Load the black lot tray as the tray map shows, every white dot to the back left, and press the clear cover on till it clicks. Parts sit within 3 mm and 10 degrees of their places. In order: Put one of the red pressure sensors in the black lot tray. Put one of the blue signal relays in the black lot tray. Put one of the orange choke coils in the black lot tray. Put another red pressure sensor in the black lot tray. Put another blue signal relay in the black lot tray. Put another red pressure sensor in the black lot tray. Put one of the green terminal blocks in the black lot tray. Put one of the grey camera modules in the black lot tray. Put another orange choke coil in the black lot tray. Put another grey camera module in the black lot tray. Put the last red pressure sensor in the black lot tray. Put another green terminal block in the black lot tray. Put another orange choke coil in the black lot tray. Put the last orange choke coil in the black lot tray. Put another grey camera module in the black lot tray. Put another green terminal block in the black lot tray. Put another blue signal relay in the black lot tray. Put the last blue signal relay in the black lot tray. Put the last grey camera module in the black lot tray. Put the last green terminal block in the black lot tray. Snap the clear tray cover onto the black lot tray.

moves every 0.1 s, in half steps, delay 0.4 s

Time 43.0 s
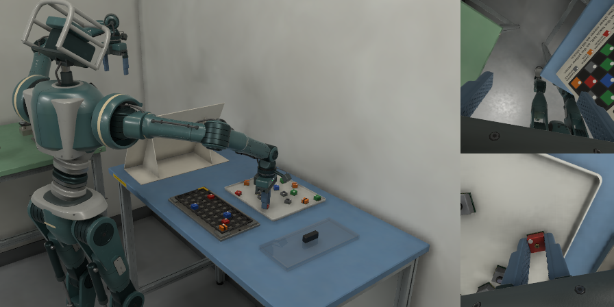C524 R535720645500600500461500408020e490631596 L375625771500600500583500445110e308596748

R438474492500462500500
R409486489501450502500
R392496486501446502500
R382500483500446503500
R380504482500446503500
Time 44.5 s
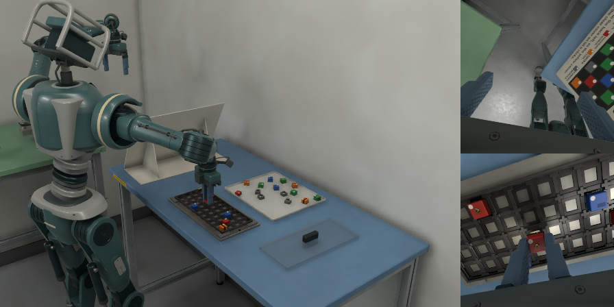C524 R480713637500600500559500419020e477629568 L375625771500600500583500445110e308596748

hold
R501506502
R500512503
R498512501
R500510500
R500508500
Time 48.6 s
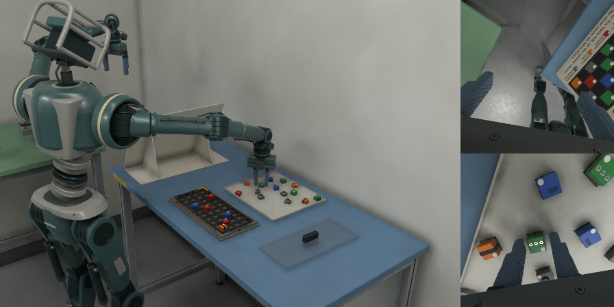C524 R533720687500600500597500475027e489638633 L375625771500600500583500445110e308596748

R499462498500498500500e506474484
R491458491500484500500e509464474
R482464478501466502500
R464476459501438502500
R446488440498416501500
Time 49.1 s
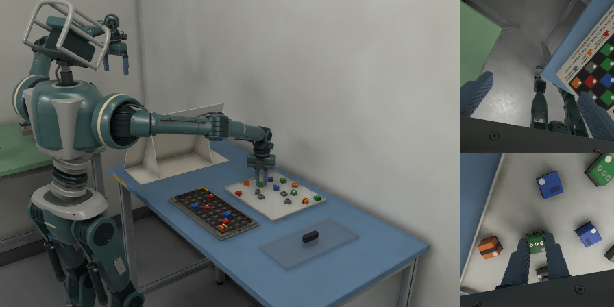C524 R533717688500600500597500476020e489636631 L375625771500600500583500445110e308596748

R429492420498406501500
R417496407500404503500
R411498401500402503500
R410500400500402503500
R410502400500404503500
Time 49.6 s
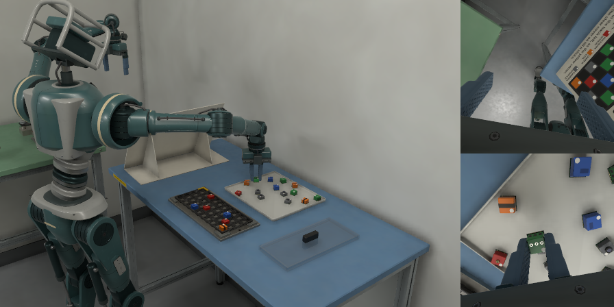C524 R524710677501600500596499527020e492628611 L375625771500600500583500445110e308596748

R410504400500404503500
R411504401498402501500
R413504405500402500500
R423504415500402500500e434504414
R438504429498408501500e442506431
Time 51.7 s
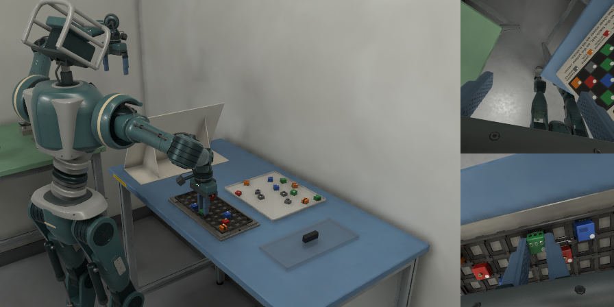C524 R478717626500600500440500580020e470629560 L375625771500600500583500445110e308596748

R500500500500500500500
hold
R500496500
R500482500
R501468502500502500503
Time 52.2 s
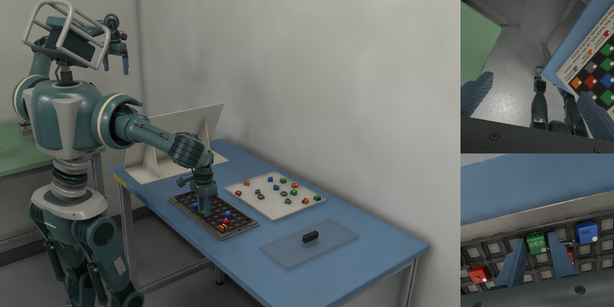C524 R478719626500600500440500580029e470629560 L375625771500600500583500445110e308596748

R509468509500506500500
R522478521500514500500
R545490539500524500500
R565496557498530501500
R582498574498532501500
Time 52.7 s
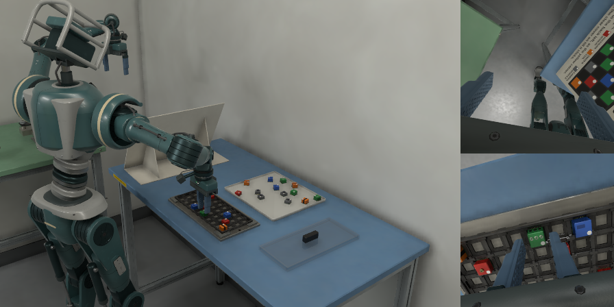C524 R479713627500600500442500581032e469629559 L375625770500600500583500445110e308596748

R590500583500534500500
R593502586500534497500
R594504585500534497500e549494600
R594506585500534500500e542492608
R594508585499532498500
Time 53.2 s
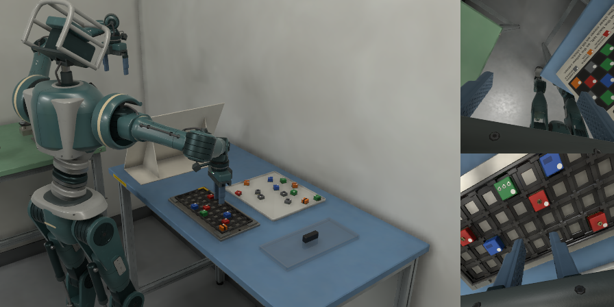C524 R497711643499600500465500594032e482629575 L375625771500600500583500445110e308596748

R587510578500532497500
R573512566500532497500
R554514545500526497500
R533514526499518498500
R517510510500510500500
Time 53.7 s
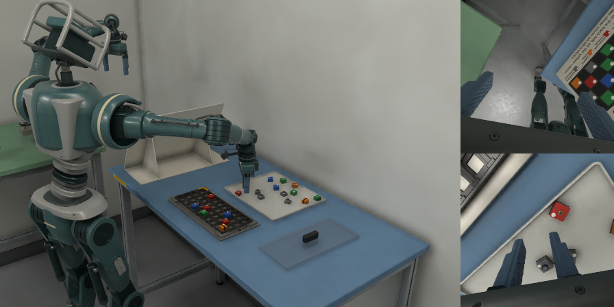C524 R521713666499600500496500600032e491629604 L375625771500600500584500445110e308596748

hold
hold
hold
hold
R500514500
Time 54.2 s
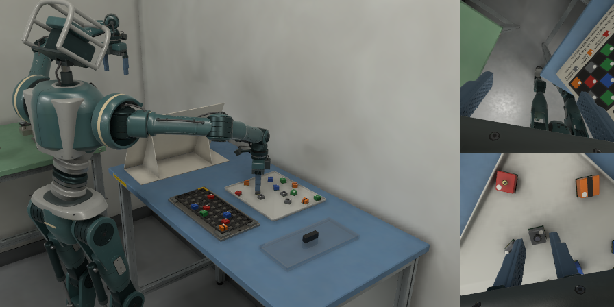C524 R529715673499600500511500599032e492632615 L375625771500600500583500445110e308596748

R498526501500498500500
R498526501
R500516503500498500484
hold
hold
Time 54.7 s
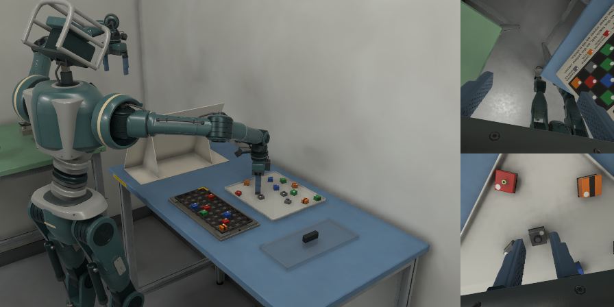C524 R529718673499600500510500599032e492633616 L375625771500600500583500445110e308596748

R502500499
R502496499
R500480500
R497462500500502500500
R486458498500508500500
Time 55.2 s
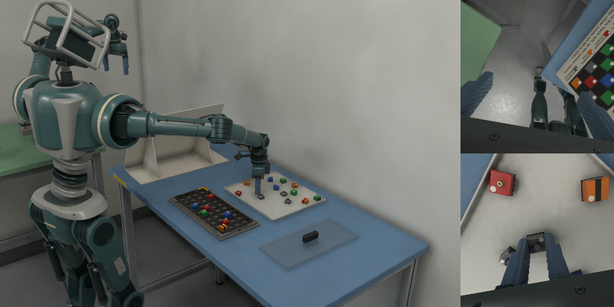C524 R529720674499600500509500600020e492634617 L375625771500600500583500445110e308596748

R471462494500516500500
R443474489500526500500
R415486484500534500500
R393494480500536500500e496486449
R380498479500538503500e495490452
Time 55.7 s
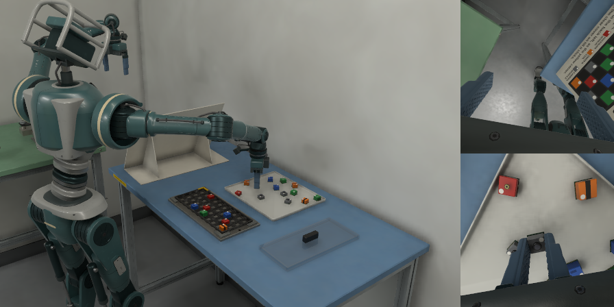C524 R526712673500600500515500599020e492630612 L375625771500600500583500445110e308596748

R375502478500538503500e494496460
R373504477500538503500e495502469
R373502477501538502500e494504477
R378504476500538503500e498504487
R389504478500538503500
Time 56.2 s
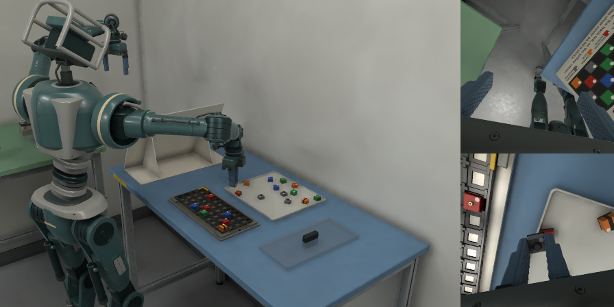C524 R498710668501600500547500589020e490627599 L375625771500600500584500445110e308596748

R404504482498536501500
R429504486498530501500
R455508492501522502500
R480518497501512502500
R494526499
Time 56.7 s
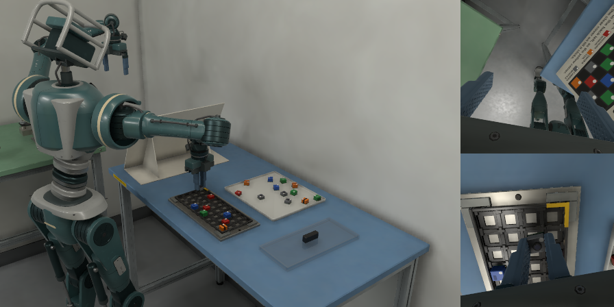C524 R468711662500600500574500568020e490628596 L375625771500600500583500445110e308596748

R500518500
R500506500
hold
hold
R500504503
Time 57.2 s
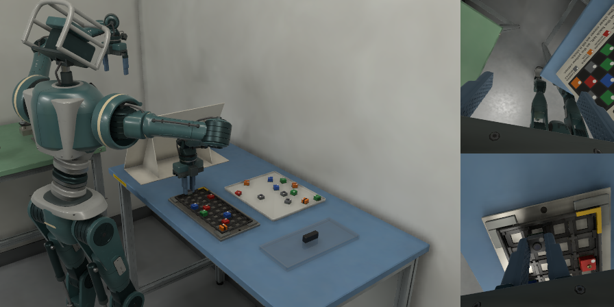C524 R462716661500600500580500560020e490630598 L375625771500600500583500445110e308596748

R499506506
R501508504
R501506502
R500508500
R500508500
R500506500
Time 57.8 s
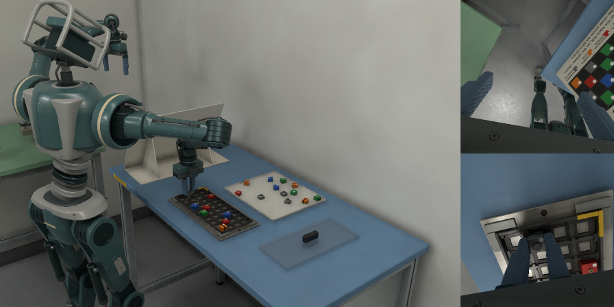C524 R462717662500600500580500560020e491631600 L375625771500600500583500445110e308596748

R498504501500500500514
R498502501500500500509
R500500500
hold
R500496500
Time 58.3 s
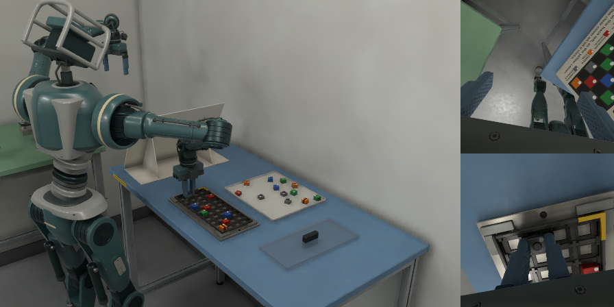C524 R462718662500600500580500560024e491631600 L375625771500600500583500445110e308596748

R500480500
R503466500500500500503
R516468508500508500500
R533480519500520500500
R567490536499530498500e505486514
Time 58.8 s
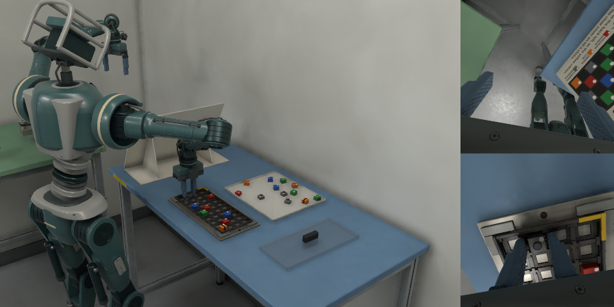C524 R462717662500600500580500560029e491631600 L375625771500600500583500445110e308596748

R595496551499536498500
R611500561500540500500
R619504565500540500500
R625504566499540498500
R622506566499540498500
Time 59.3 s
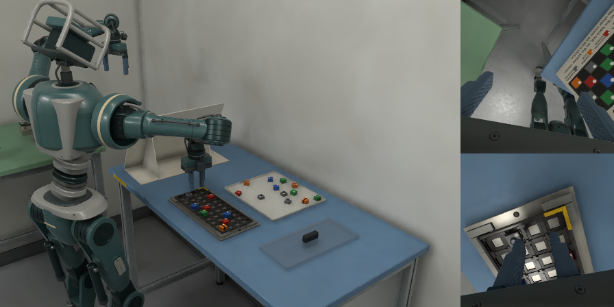C524 R475711669500600500591500542032e491628601 L375625770500600500583500445110e308596748

R615510563500540497500e499510579
R606512557500540497500e494510578
R578514541500534497500
R547516525502524499500
R522512511502512499500
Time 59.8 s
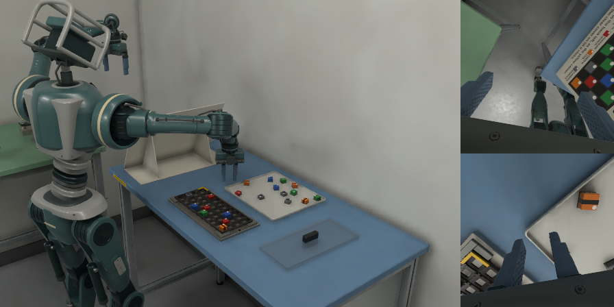C524 R507713686499600500600501506032e492630618 L375625771500600500583500445110e308596748

R510506503500504497500
R501500502
hold
R500502500
R500510500
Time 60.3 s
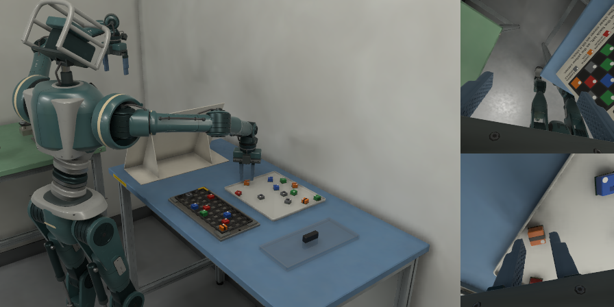C524 R519716693500600500599500487032e490633629 L375625771500600500583500445110e308596748

R498516501
R498516501
R499514498500500500484
hold
hold
